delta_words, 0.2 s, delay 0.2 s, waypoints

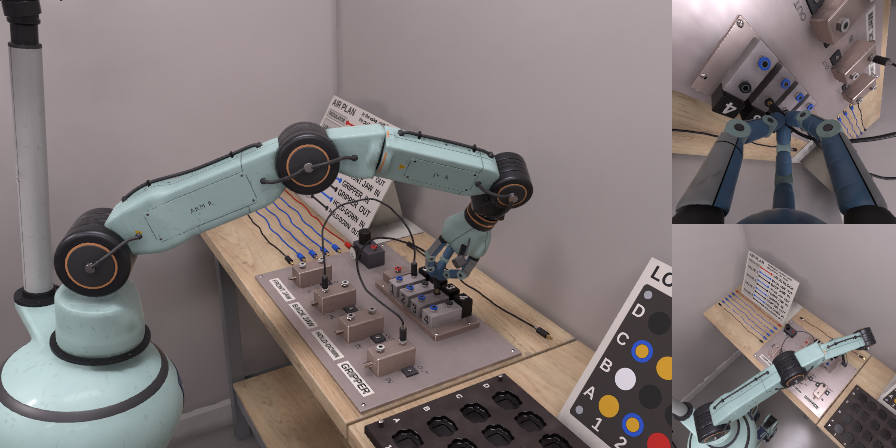R 191 653 1124, -38 87 30, -58 -48 66, 3, tips 0 -8 146, 9 5 147, -9 5 147. Camera 755, -1 44 90, 100 2 0

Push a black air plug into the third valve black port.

R right 1 down 4 near 1 close 3t500500500i498499499m502500500
